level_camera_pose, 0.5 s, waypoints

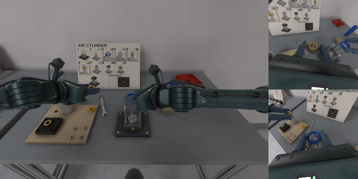R -6 306 353, -61 50 62, 71 0 70, 47. L -173 288 375, 40 50 77, 89 0 -46, 47. Base. Head 0 38. Camera 497, 0 62 79, 100 0 0
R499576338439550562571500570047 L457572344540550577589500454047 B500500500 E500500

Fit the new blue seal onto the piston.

R500595338439550562571500570037 L457572344540550577589500454037 E501499
